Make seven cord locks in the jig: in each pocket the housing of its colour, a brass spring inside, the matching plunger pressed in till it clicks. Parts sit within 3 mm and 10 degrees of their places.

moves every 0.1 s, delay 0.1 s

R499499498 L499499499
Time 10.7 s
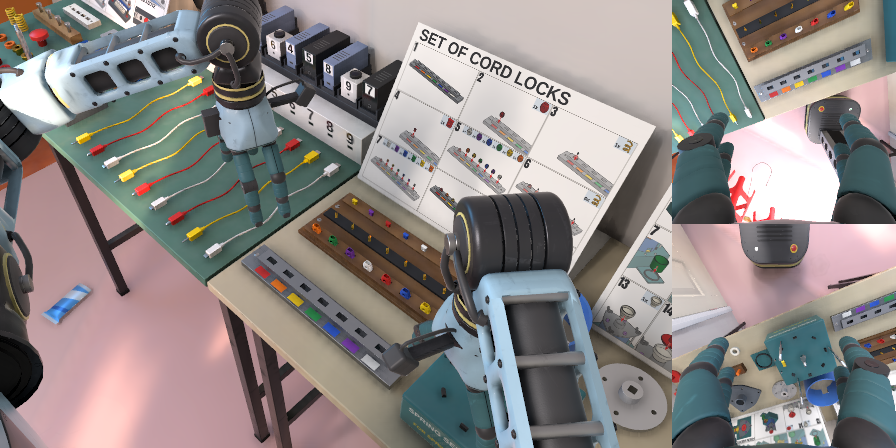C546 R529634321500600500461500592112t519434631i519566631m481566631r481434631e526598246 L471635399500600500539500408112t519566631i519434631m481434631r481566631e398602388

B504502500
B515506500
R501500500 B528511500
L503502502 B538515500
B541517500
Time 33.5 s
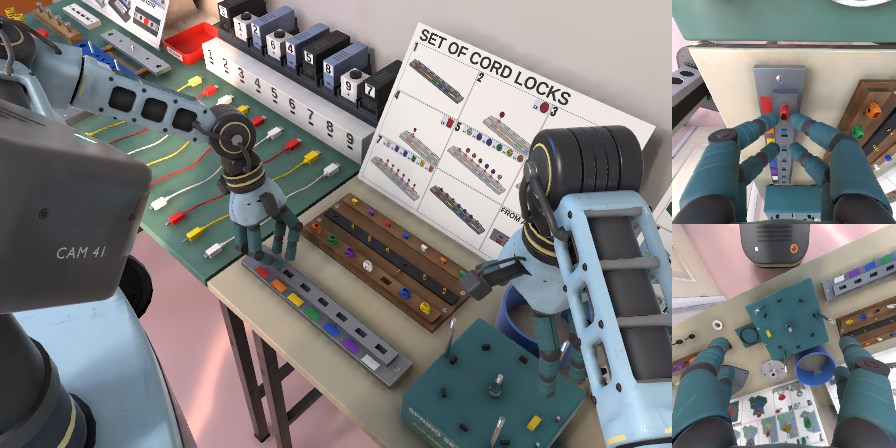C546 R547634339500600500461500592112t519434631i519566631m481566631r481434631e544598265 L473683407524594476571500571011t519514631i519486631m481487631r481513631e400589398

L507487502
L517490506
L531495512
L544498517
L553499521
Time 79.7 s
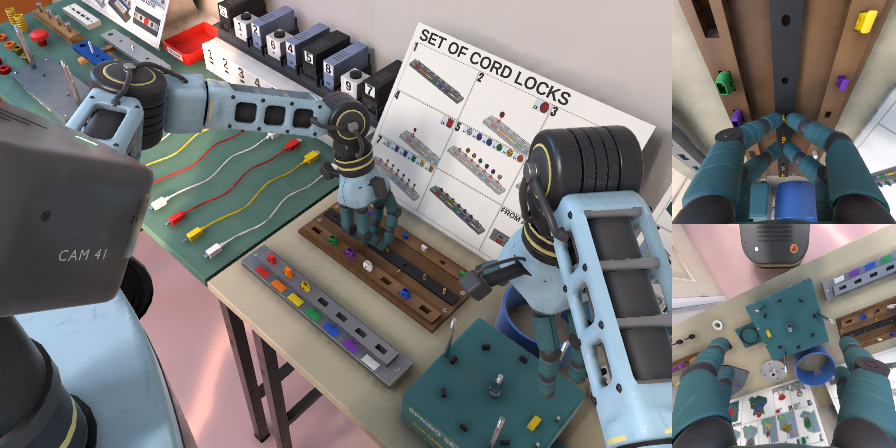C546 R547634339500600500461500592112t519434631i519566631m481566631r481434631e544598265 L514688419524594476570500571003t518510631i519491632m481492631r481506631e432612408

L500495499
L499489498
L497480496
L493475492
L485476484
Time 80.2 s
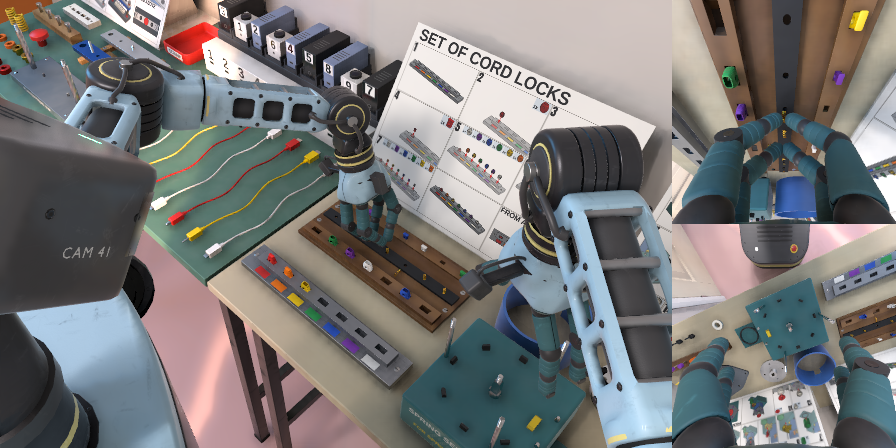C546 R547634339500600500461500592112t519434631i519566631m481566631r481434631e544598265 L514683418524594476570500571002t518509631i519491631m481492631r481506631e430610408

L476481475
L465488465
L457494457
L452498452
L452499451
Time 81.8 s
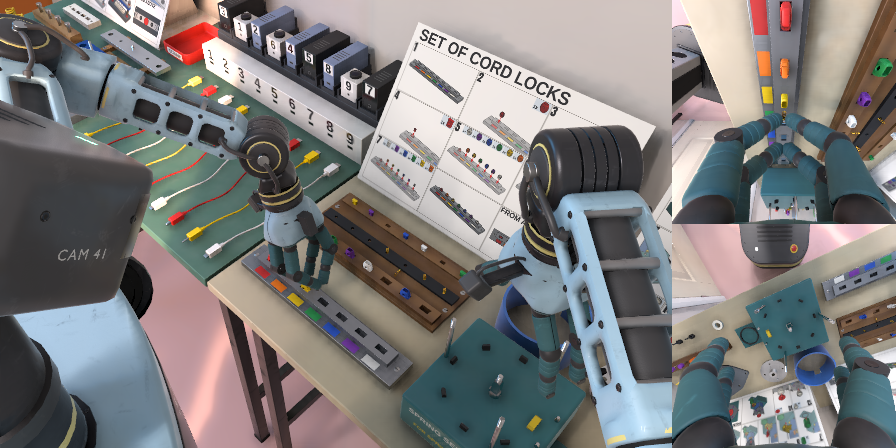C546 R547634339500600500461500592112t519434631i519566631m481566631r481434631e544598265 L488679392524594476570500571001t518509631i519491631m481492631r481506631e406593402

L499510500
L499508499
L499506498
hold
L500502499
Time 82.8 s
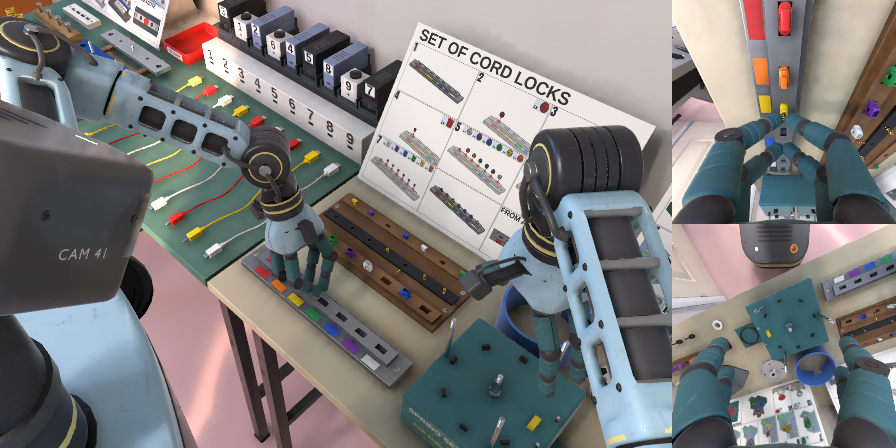C546 R547634339500600500461500592112t519434631i519566631m481566631r481434631e544598265 L488683393524594476570500571001t518508631i519491631m481492631r481505631e407594402

Lt500493497i500513494m500511495r500490495
L500500499t500490496i500516492m500515493r500486493
L500501499t500496498i500507497m500506497r500494497
Lt500501500i500499500m500499500r500501500
Lt500503500i500496500m500496500r500503500
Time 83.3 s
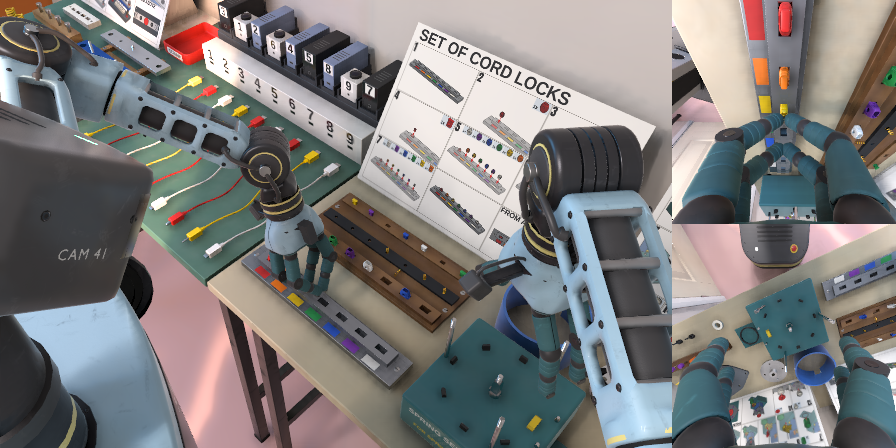C546 R547634339500600500461500592112t519434631i519566631m481566631r481434631e544598265 L488684393524594476570500571001t518509631i519491631m481493631r481505631e408594402

Lt500505500i500495500m500495500r500505500
Li500495500
Lm500496500r500506500
Li500498500
hold
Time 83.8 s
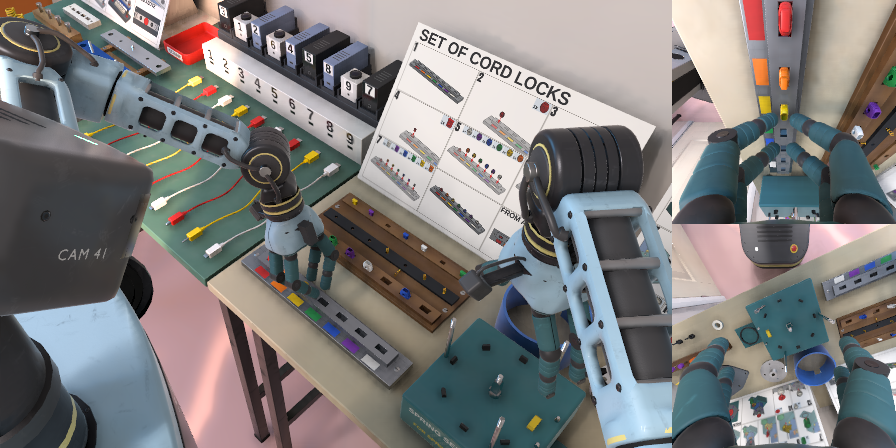C546 R547634339500600500461500592112t519434631i519566631m481566631r481434631e544598265 L488684393524594476570500571011t518514631i519486631m481488631r481511631e408594403

L499494499
L499488499i500501499
L502486504i500501499
L506489512i500501500
L512494525
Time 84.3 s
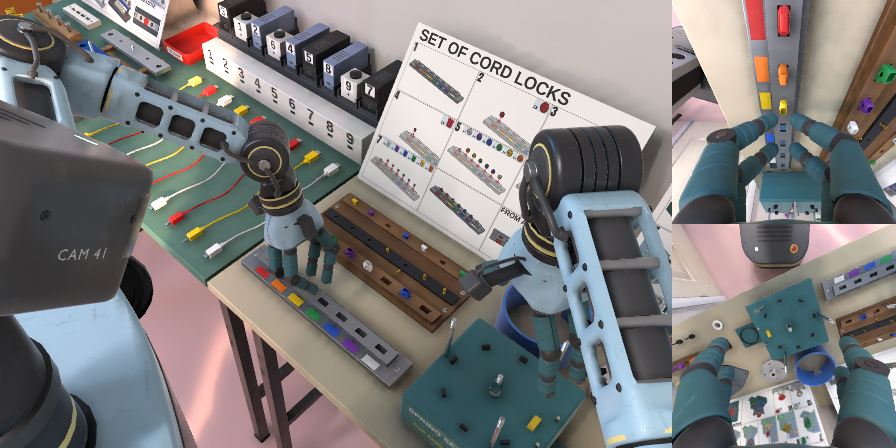C546 R547634339500600500461500592112t519434631i519566631m481566631r481434631e544598265 L488681393524594476570500571011t518514631i519486631m481486631r481513631e407593402

L517497539
L521499549
L524499556
L526499558
L527498560
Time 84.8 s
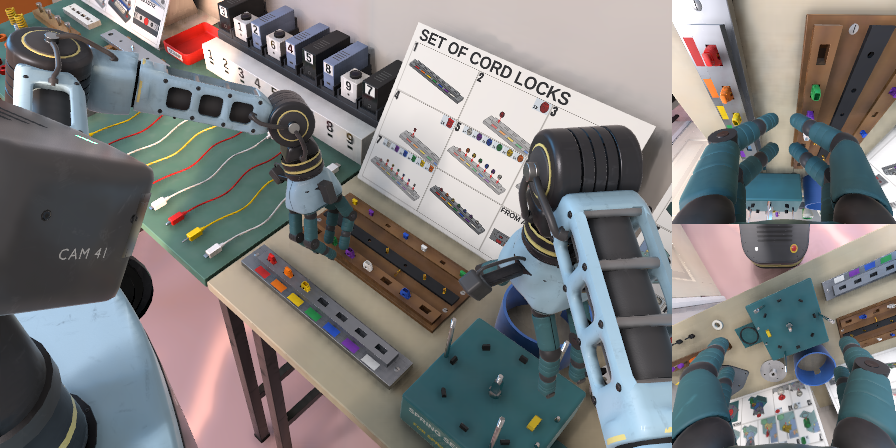C546 R547634339500600500461500592112t519434631i519566631m481566631r481434631e544598265 L496680411524594475571501571011t518514631i519487631m481486631r481513631e413599405

L526501560
L526505560e546525506
L523509554e549523504
L520511545
L513510530
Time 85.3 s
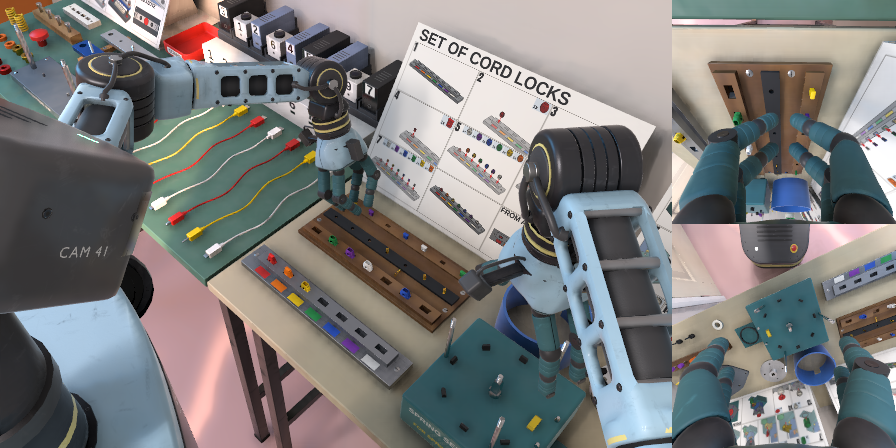C546 R547634339500600500461500592112t519434631i519566631m481566631r481434631e544598264 L506682436524594474571501571011t518514631i519487631m481486631r481513631e429609408

hold
L502502505
hold
hold
hold
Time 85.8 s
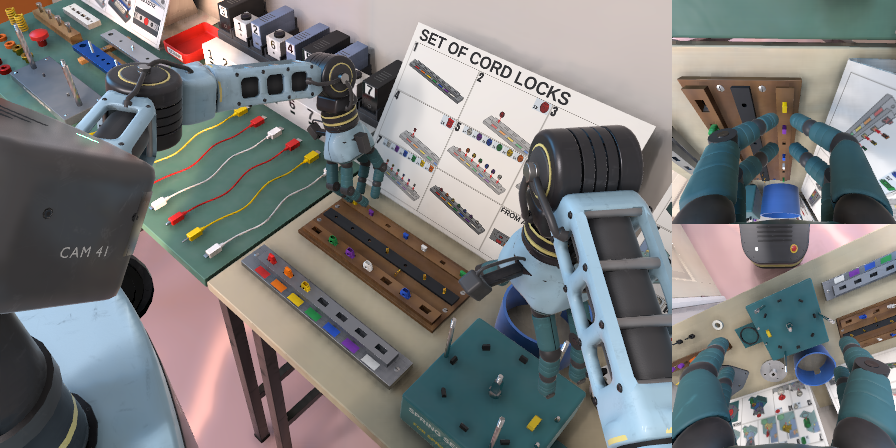C546 R547634339500600500461500592112t519434631i519566631m481566631r481434631e544598264 L509684441524594476571500571011t518514631i519487631m481486631r481513631e437612408

L500505499
L500510499
L499512499
L499511499
hold
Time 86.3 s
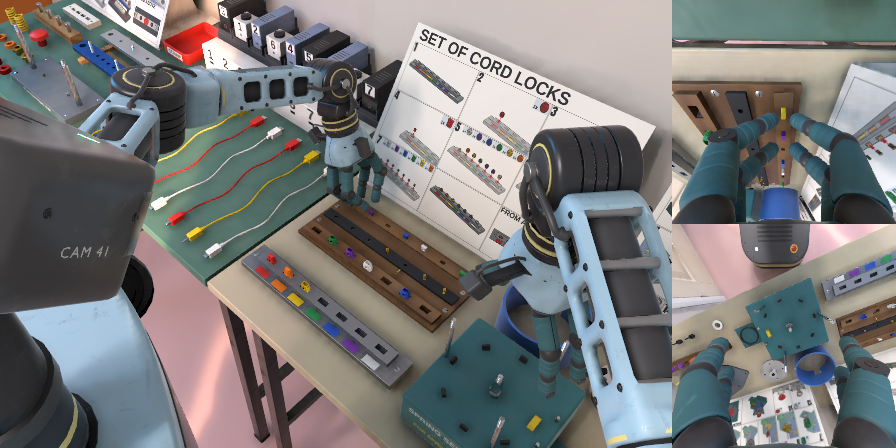C546 R547634339500600500461500592112t519434631i519566631m481566631r481434631e544598264 L509687442524594476571500571011t518514631i519487631m481486631r481513631e438613408

hold
hold
Lt500496500i500505500m500504500r500496500
hold
Lt500496500i500505500r500496500
Lt500495500i500506499m500504500r500496500
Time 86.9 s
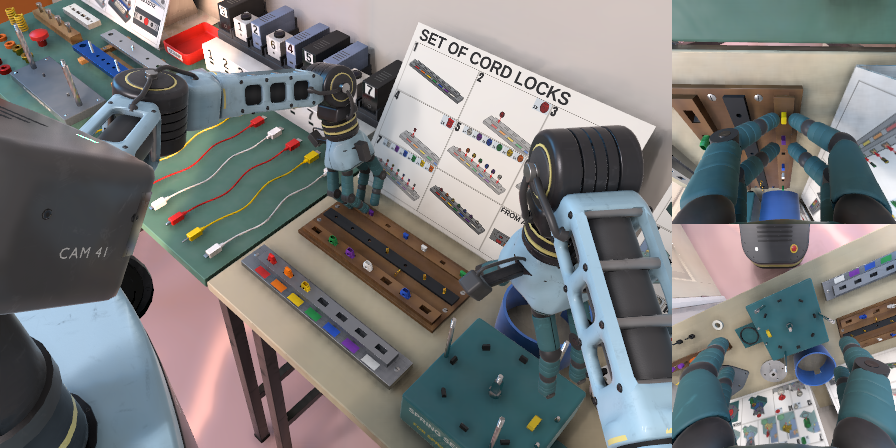C546 R547634339500600500461500592112t519434631i519566631m481566631r481434631e544598264 L509688442524594476570500571007t518511631i519488631m481489631r481511631e439614408

Li500506499m500504500r500496500
Lt500501500i500501500r500496500
Lm500504500r500496500
Lt500496499i500505498m500503499r500497499
Lt500492497i500510496m500507496r500493496
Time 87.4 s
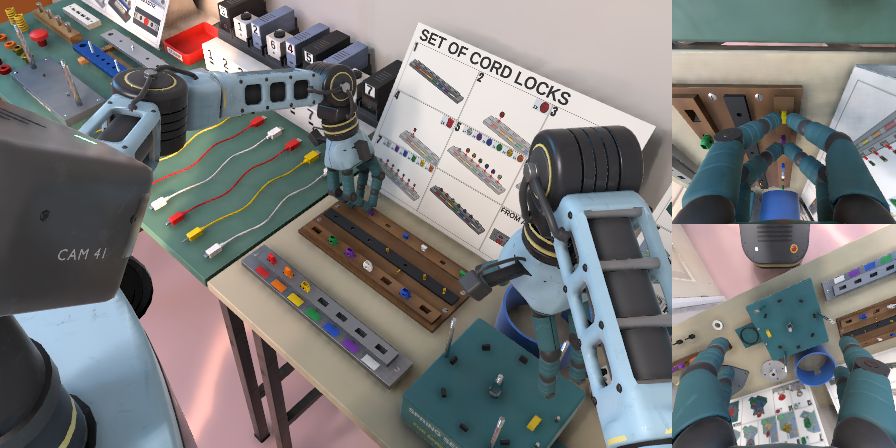C546 R547634339500600500461500592112t519434631i519566631m481566631r481434631e544598265 L509688442524594476570500571004t518510631i519490632m481493631r481507631e439614408

L500497499t500491497i500511495m500508495r500491495
L500491498i500512495m500508496
L499484497
L497477493t500493497i500511495m500506497r500494497
L494476486t500495498i500509496m500505498
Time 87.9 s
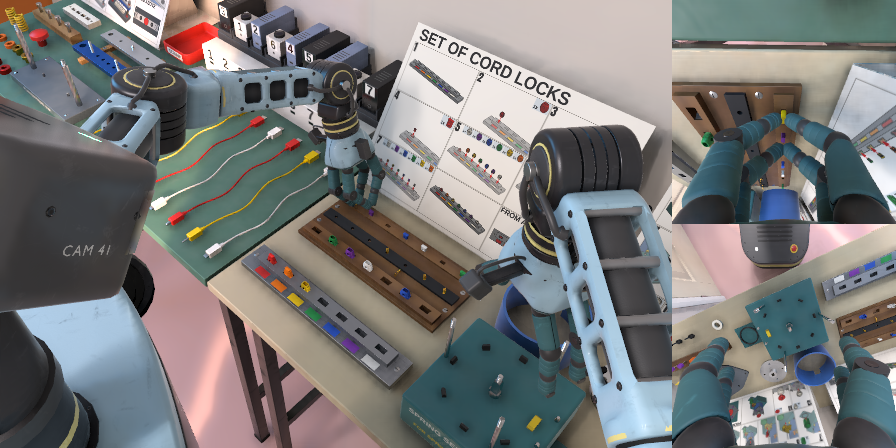C546 R547634339500600500461500592112t519434631i519566631m481566631r481434631e544598264 L509685441524594476570500571000t518508631i519491631m481494630r481505630e437612408

L490478476t500497499i500506498m500503499r500498499
L485483466i500507497r500496498
L480489455t500495498i500508497m500505498r500495498
L477495447i500509496m500506497r500494497
L475497443t500494497i500510496m500507497r500493497
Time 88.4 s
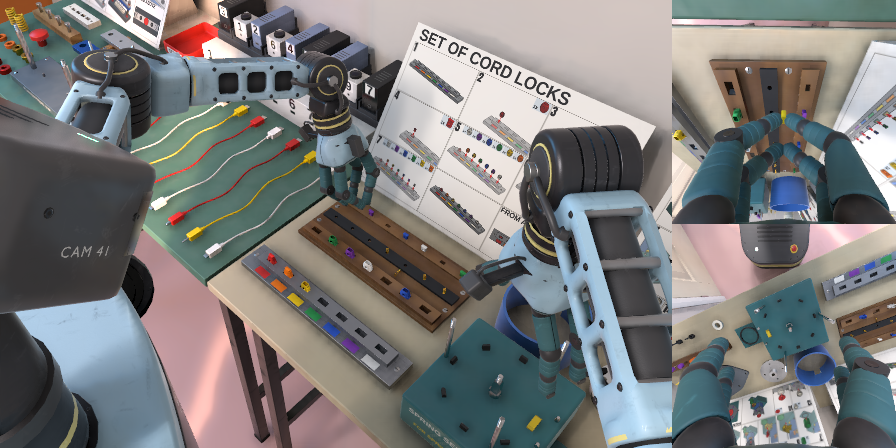C546 R547634339500600500461500592112t519434631i519566631m481566631r481434631e544598265 L505679432524594477570499571001t518508631i519491632m481493630r481506630e426607408

L474499442t500493497i500511495m500508496r500492496
L474499442
L475500441
L475499441m500507497
L477500446
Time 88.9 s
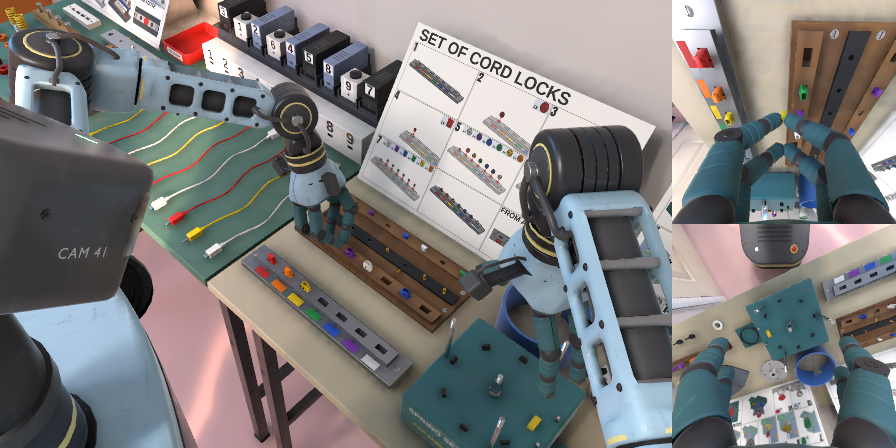C546 R547634339500600500461500592112t519434631i519566631m481566631r481434631e544598265 L494678407524594477570499571000t518507631i519491631m481494630r481506630e410596404

L480500455
L486501467
L492500481
Lt500495498i500510496m500506498r500494498
Lt500497499i500506497m500503499r500497499
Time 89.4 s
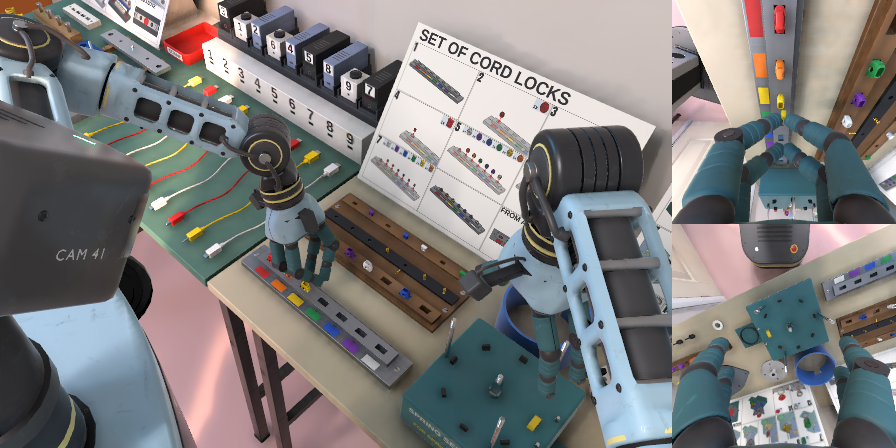C546 R547634339500600500461500592112t519434631i519566631m481566631r481434631e544598265 L488678393525594477570499571000t518507631i519491631m481494630r481506630e406593402

hold
Li500506498m500503499
L499500499
L500503499
L500507499
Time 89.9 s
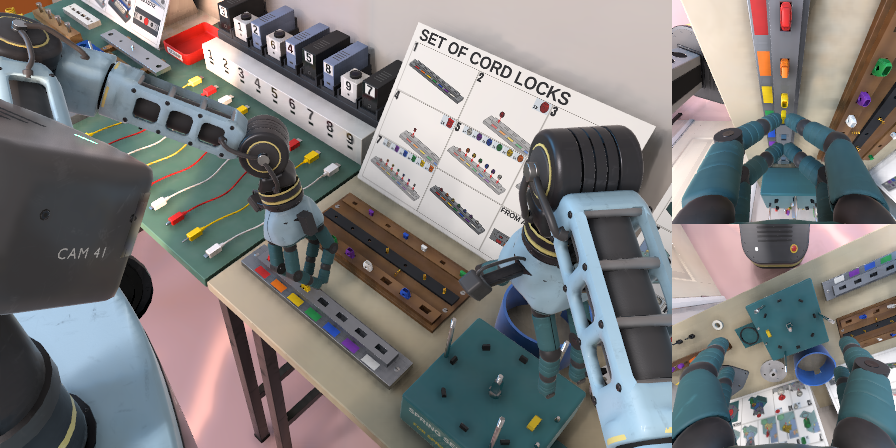C546 R547634339500600500461500592112t519434631i519566631m481566631r481434631e544598265 L488679392524594476570500571001t518508631i519490632m481493630r481506630e406593402

L500509499
L500509499
L500508499
L500506499
hold
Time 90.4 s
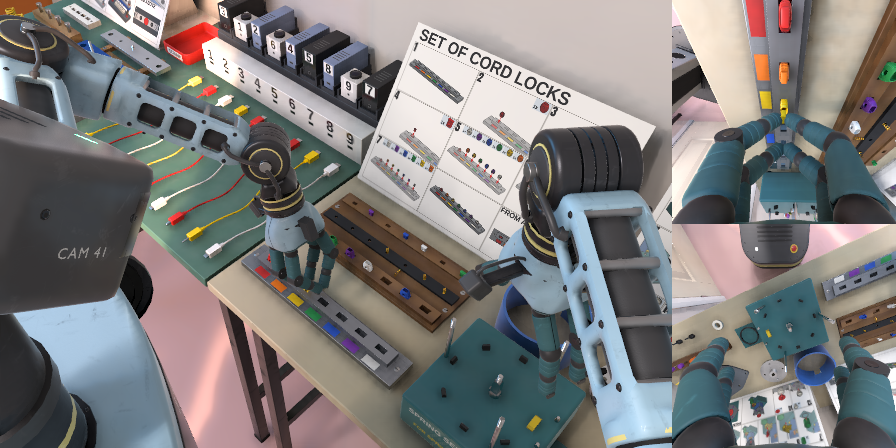C546 R547634339500600500461500592112t519434631i519566631m481566631r481434631e544598265 L488682392524594476570500571001t518508631i519490632m481493630r481506630e407594402

hold
L499500499
hold
hold
hold
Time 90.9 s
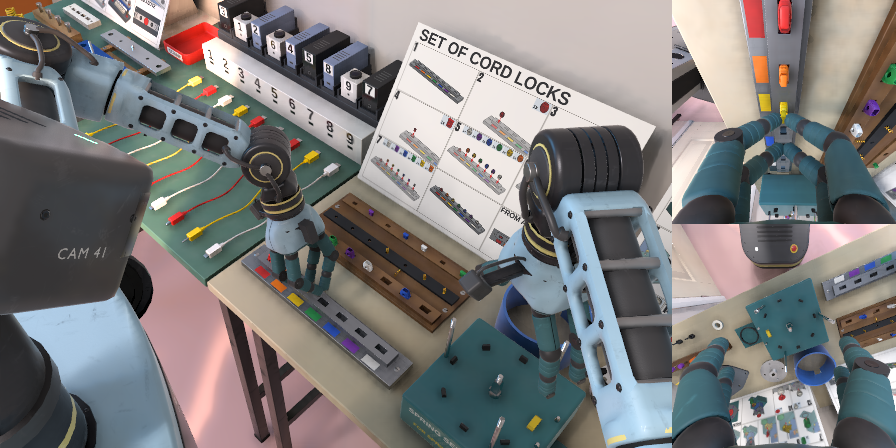C546 R547634339500600500461500592112t519434631i519566631m481566631r481434631e544598265 L488683392524594476570500571001t518508631i519490632m481493630r481506630e408594403

L500501499t500494497i500512495m500508496r500492496
L500502499i500511495
Lt500498499i500504499m500503499r500497499
Lt500501500i500498500m500498500r500502500
Lt500504500i500496500m500496500r500504500
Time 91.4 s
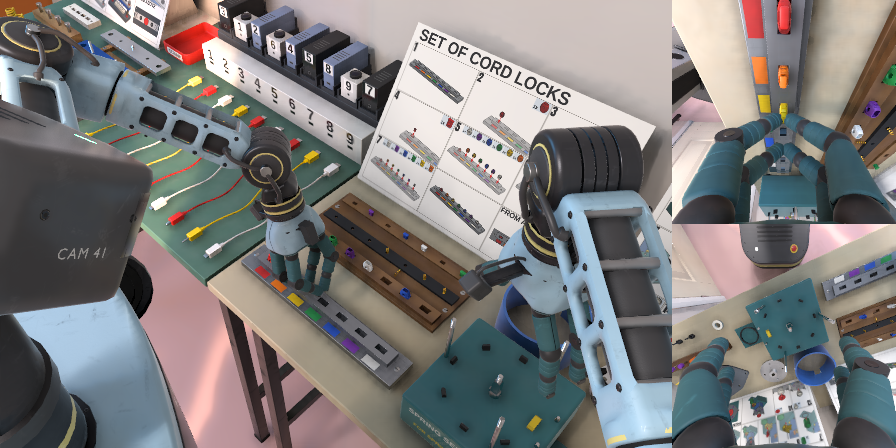C546 R547634339500600500461500592112t519434631i519566631m481566631r481434631e544598265 L488684392524594476570500571001t518508631i519491632m481494630r481506630e408594403

Lt500505500i500494500m500494500r500506500
hold
Li500497500
Li500500499r500503500
Lt500501500
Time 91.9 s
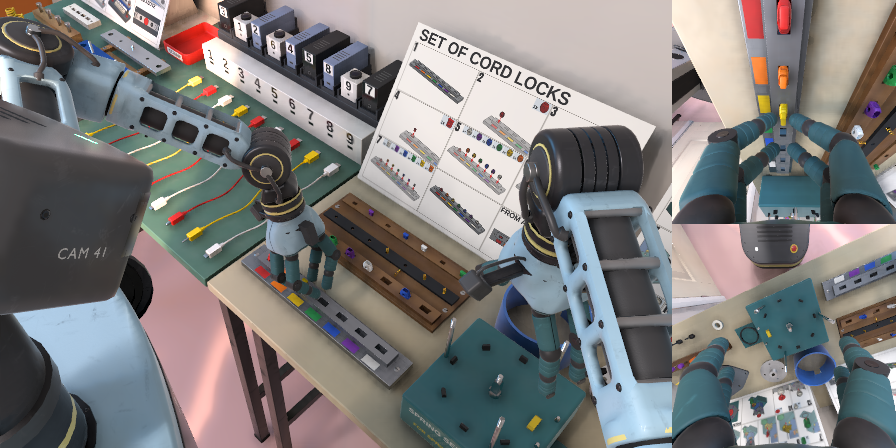C546 R547634339500600500461500592112t519434631i519566631m481566631r481434631e544598265 L488684392524594476570500571012t518513631i519485632m481487630r481512630e408594403

L499494498m500499500
L499490498t500496500i500505500m500503501r500497501
hold
L499494499t500496500i500505500
Lt500496500i500505500m500505500r500495500
Lt500496500i500505500m500505500r500494500
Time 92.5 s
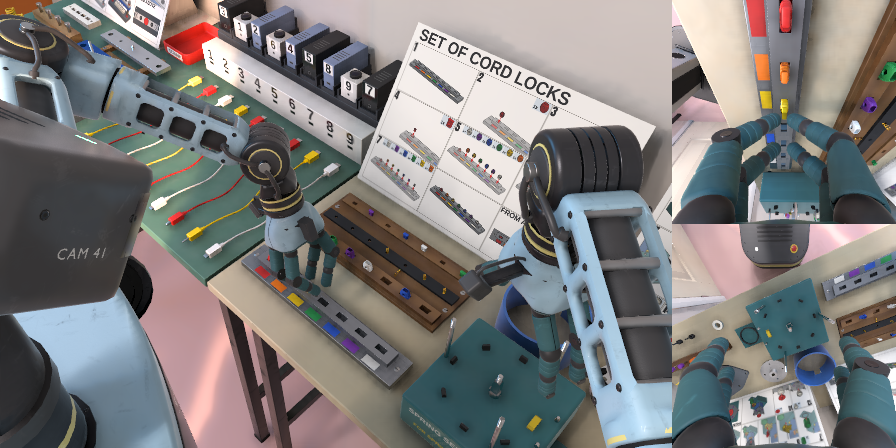C546 R547634339500600500461500592112t519434631i519566631m481566631r481434631e544598265 L488681392524594476570500571004t518510631i519490631m481489631r481511631e407593402

Lt500496500i500505500m500506500
L500500499t500497499i500505498m500505498r500495498
L500502499t500487493i500520489m500520489r500480489
L500505499t500478486i500533476m500534476r500466476
L499506499t500473481i500539467m500539467r500460467
